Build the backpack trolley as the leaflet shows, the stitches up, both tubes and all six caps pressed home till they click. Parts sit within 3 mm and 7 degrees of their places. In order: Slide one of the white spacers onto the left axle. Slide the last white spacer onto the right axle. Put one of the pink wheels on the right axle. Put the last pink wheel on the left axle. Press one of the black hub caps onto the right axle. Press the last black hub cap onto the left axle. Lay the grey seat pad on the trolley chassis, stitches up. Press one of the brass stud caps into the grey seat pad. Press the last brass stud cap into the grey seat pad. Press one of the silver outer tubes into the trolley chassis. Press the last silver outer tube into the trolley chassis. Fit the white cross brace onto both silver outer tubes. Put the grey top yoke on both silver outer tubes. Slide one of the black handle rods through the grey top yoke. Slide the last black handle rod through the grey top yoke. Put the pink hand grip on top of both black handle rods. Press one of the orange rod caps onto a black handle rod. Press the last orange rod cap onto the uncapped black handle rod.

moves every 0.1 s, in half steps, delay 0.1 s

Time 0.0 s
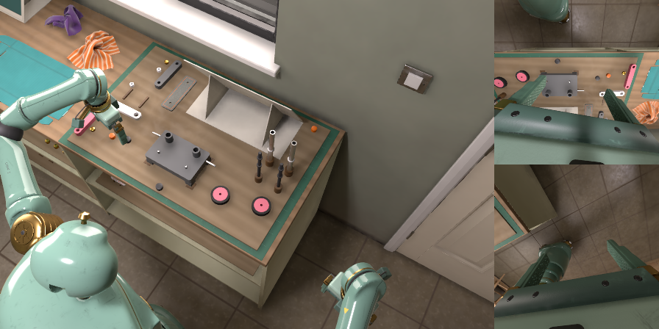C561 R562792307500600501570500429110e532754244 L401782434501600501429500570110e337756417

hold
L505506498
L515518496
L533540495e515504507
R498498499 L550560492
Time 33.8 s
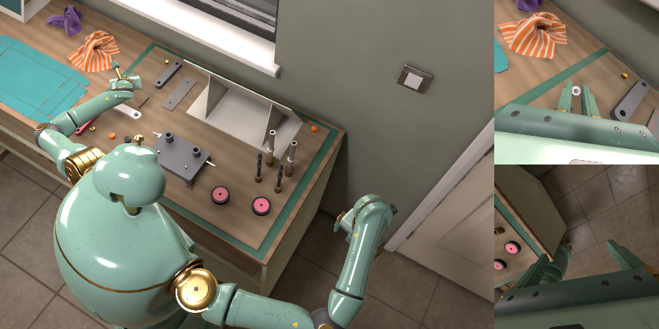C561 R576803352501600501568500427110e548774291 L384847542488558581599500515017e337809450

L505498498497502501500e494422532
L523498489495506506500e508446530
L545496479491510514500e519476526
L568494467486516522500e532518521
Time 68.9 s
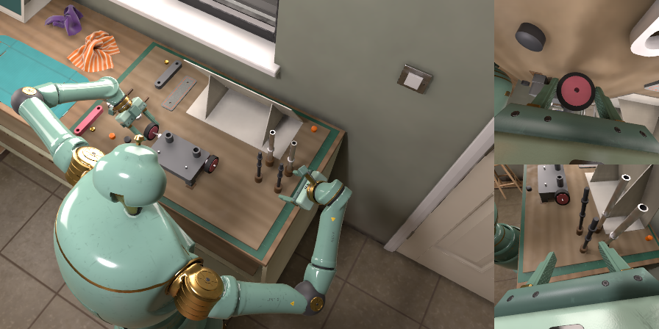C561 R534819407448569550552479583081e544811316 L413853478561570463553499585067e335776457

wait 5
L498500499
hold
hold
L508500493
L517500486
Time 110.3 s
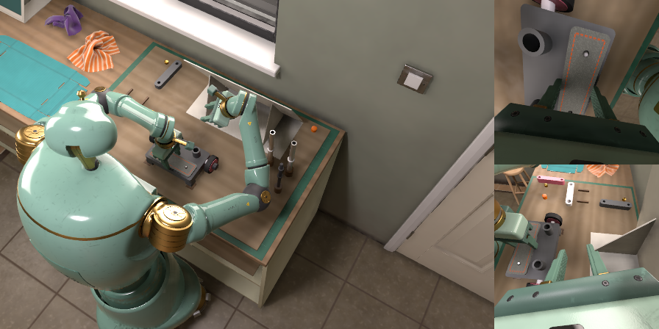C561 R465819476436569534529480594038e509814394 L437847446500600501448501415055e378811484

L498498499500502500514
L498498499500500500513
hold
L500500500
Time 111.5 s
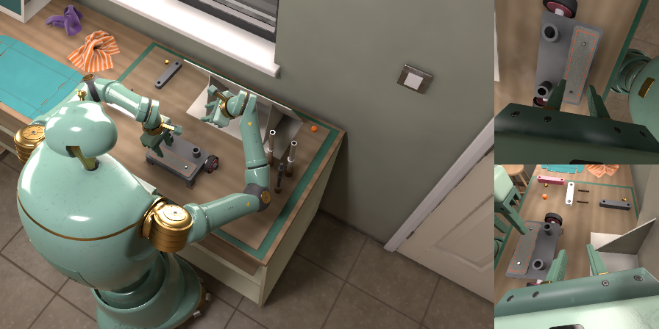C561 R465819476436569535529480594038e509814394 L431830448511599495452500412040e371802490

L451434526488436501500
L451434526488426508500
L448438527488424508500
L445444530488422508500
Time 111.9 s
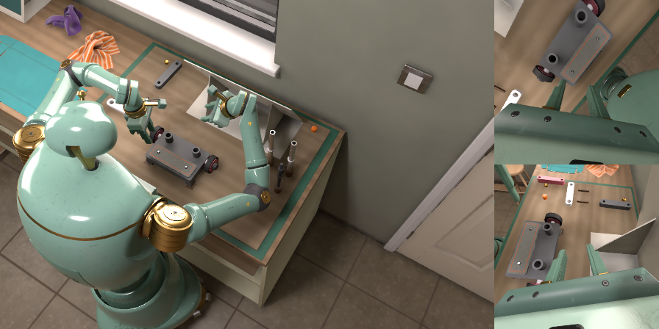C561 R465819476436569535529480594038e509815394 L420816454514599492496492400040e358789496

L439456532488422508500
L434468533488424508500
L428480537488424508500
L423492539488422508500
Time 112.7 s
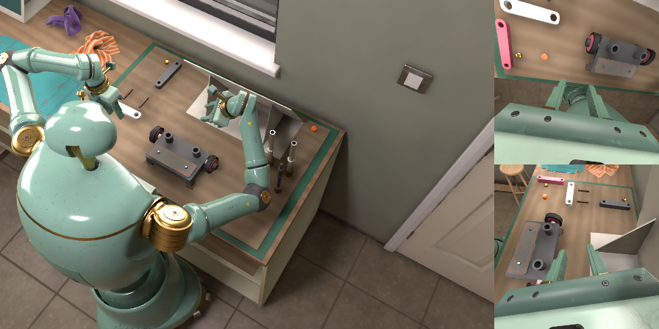C561 R465819476436569535529480594038e509815394 L389807469515598490590482461040e312772488

L428518537489422510500
L435536536489422510500
L444554531490424508500
L448564527488424508500
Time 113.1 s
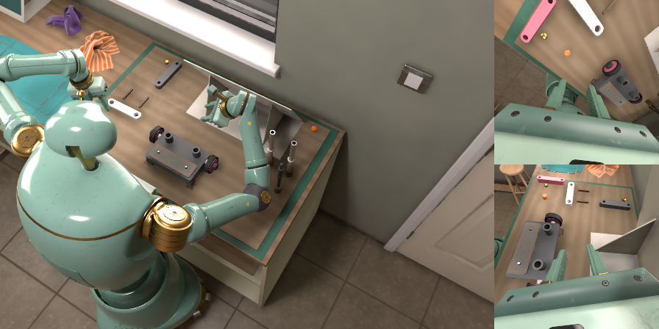C561 R465819476436569534529480594038e509815394 L375814476515598490598486516040e296775477

L452568524488424508500
L452570522490424508500
L452570522490426507500
L454570523489430506500
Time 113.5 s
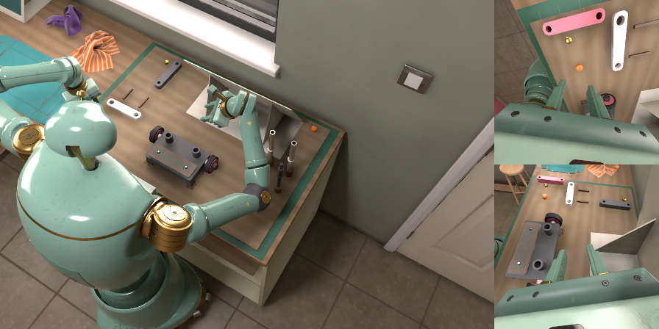C561 R465819476436569534529480594038e509814394 L365829480516598490575495566040e287778468

L457568522486444498500
L460566519484464488500
L466556515486482483500
L473542510490494484500
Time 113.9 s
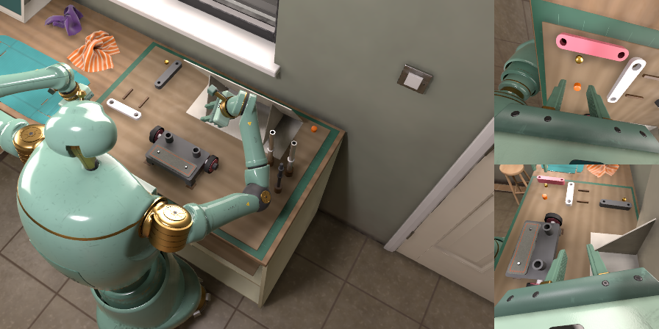C561 R465819476436569535529480594038e509814394 L357843484525596484553500585040e281778459

L482524505494500489500
hold
hold
hold
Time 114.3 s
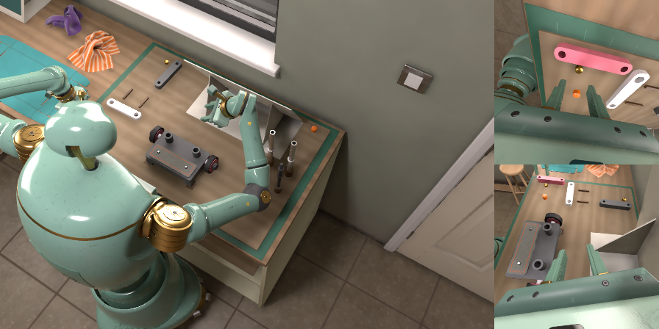C561 R465819476436569534529480594038e509814394 L355846485530594482552500585040e280778457

hold
L500510500
L500522500
L501534498
L503542499
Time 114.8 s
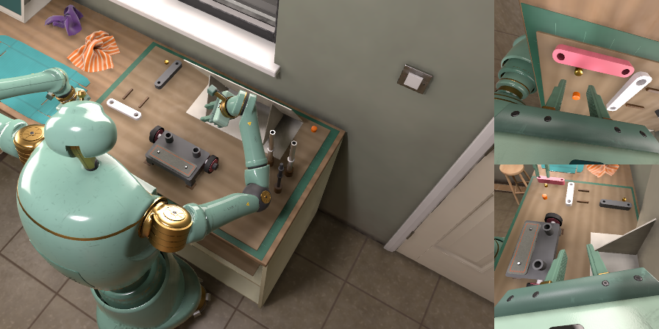C561 R465819476436569534529480594038e509814394 L355850485530594482553500585040e281778458

L503540499
L500532500
L501522498500500500500
L498514499
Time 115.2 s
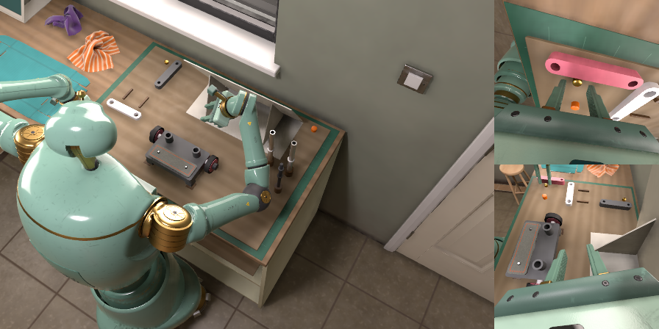C561 R465819476436569534529480594038e509814394 L355858485530594482553500585040e282780460

L498506499
hold
hold
L500500500500500500460
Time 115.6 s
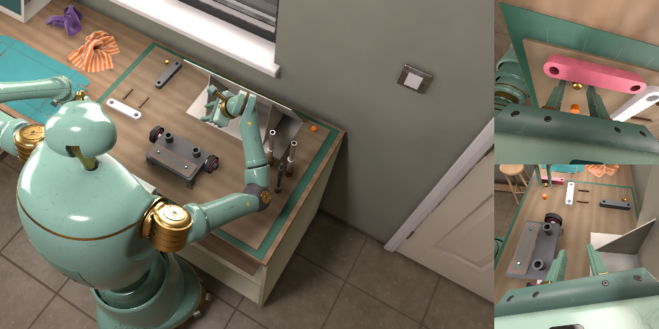C561 R465819476436569534529480594038e509814394 L355859485530594482553500585040e282780460

hold
hold
hold
L501496498
L501490498
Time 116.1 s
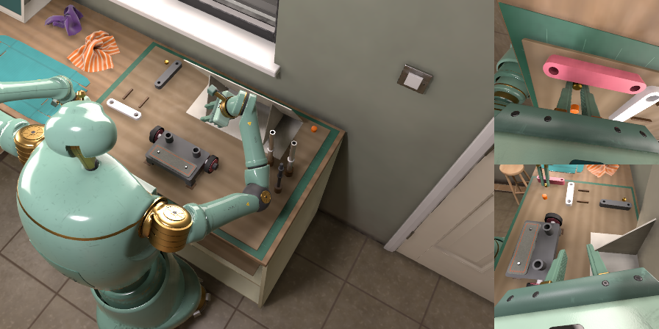C561 R465819476436569534529480594038e509814394 L355858485530594482553500585017e282780461

L499480497
L499466497
L498456499
L498460499
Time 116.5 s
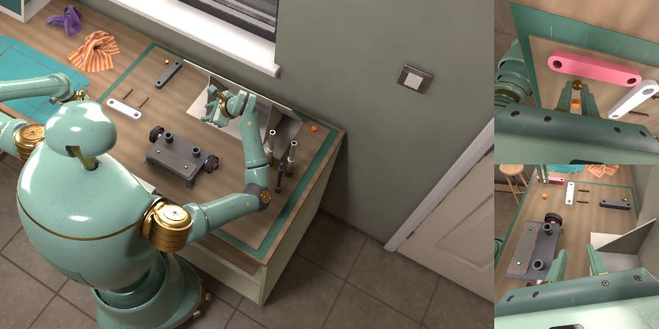C561 R465819476436569534529480594038e509814394 L355852485530594482552500585017e281779458

L500472500
L502486501
L501494498
hold
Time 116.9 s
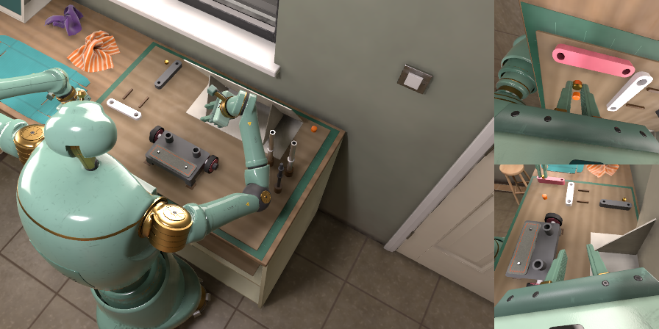C561 R465819476436569534529480594038e509814394 L355849485530594482553500585017e281778458

hold
L520496489500506500500
L542492480500512500500
L569488466500520500500
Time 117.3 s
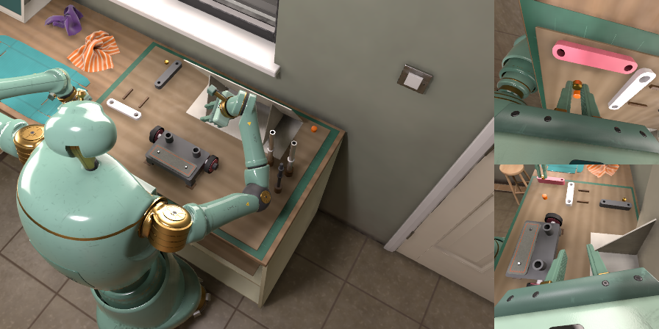C561 R465819476436569534529480594038e509814394 L359848483529594480556500583017e282779461

L588484457500524500500
L595484451500528500500e563516578
L597484448500530500500e578516580
L597482448501530498500e586510577
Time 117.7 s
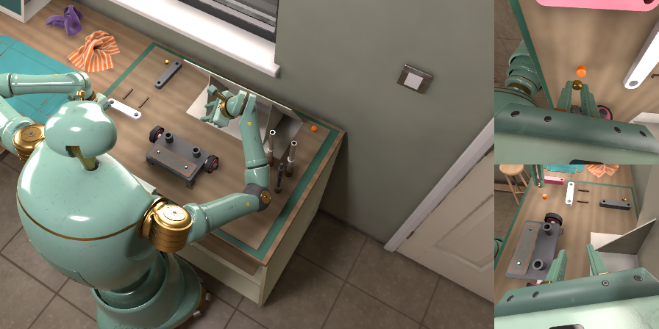C561 R465819476436569534529480594038e509815394 L378845474524594476571500570017e295782476

L597482443499528497500e599514572
L598480446501528498500e611508569
L598480446500528500500
L598480450498528499500
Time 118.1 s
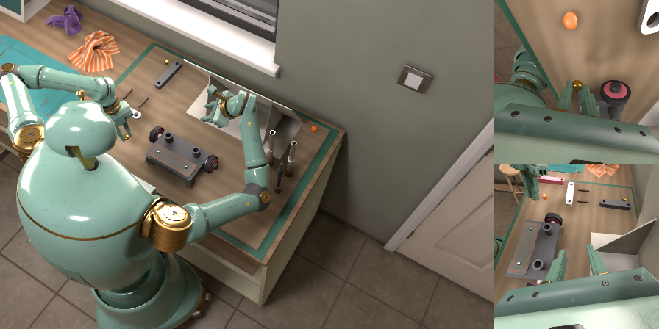C561 R465819476436569534529480594038e509815394 L398841463519594471584500554017e318784491

L596482454498528499500
L593482455501528498500
L587484459501526498500
L563494469499518497500
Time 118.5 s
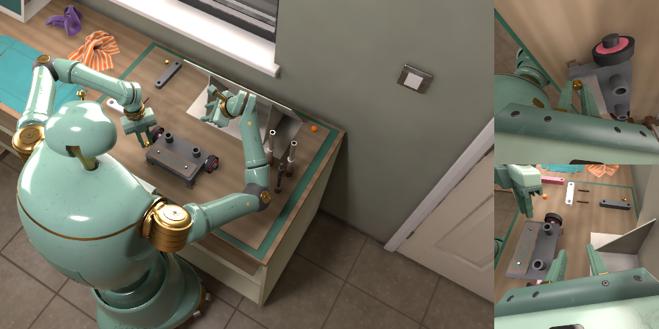C561 R465819476436569534529480594038e509814394 L418838454512594468593500536017e344784497

L537504482499510497500
L514510493
L503510497
L500508500500500500500
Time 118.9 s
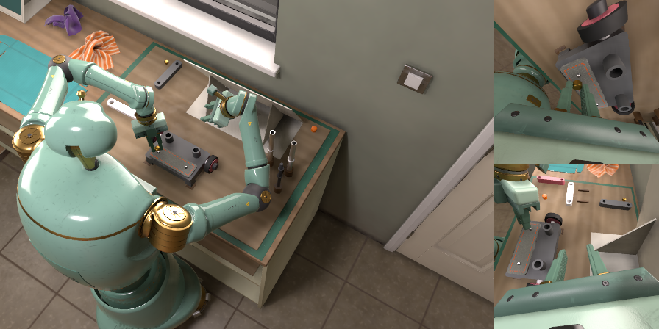C561 R465819476436569534529480594038e509814394 L423839452511594467595500532017e350785497

hold
hold
hold
L499508502
L498518504
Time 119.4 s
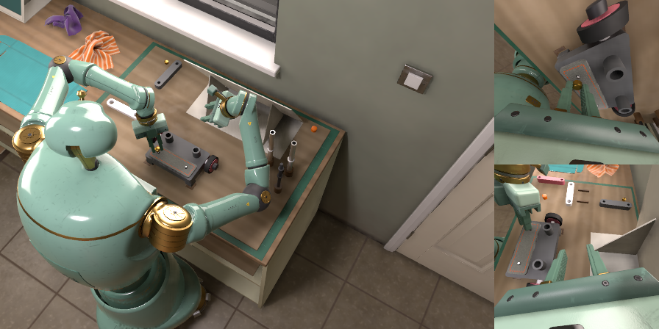C561 R465819476436569535529480594038e509814394 L423840452511594467595500532017e350786497

L498520504
L497516501
L498510499
L499508497
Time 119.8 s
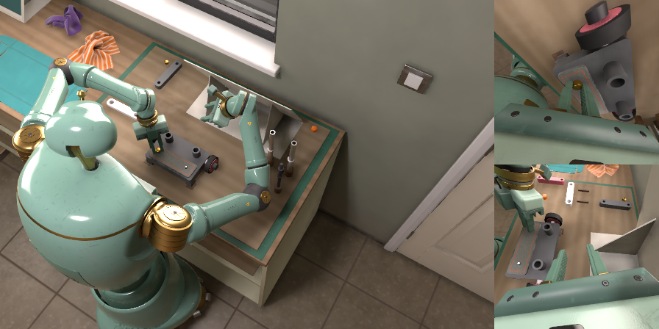C561 R465819476436569535529480594038e509814394 L423843452512594467595500532017e350788496

L499508497501502503500
hold
hold
hold
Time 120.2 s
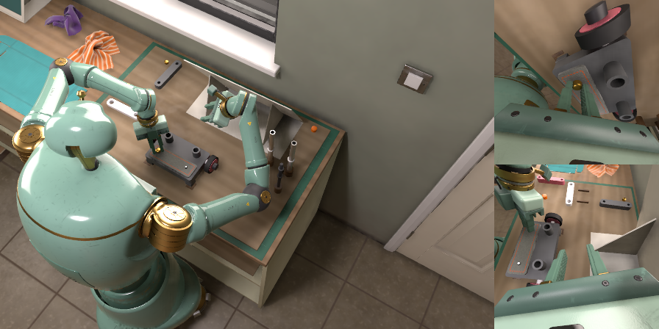C561 R465819476436569534529480594038e509815394 L423843452511594467595500531017e350788496

L498500499
L499488502
L500478500
L499476497
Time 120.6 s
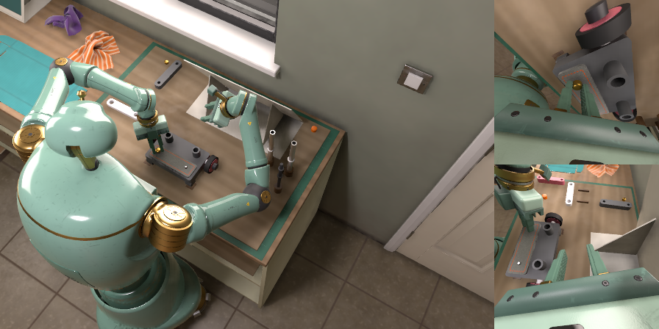C561 R465819476436569534529480594038e509815394 L423842452510594467595500531017e351787497

L500482496
hold
hold
hold
L497508501
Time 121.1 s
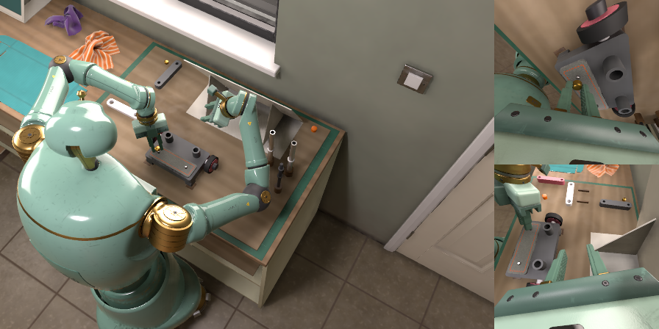C561 R465819476436569534529480594038e509815394 L423840452510594467595500531017e351785497

L497518501
L499520502
L500514500
L501510498
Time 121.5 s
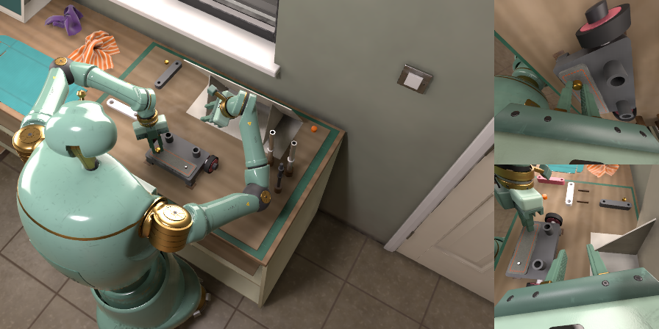C561 R465819476436569534529480594038e509815394 L422843452510594467595501531017e350788496

L499506497
hold
L500500500
hold
hold
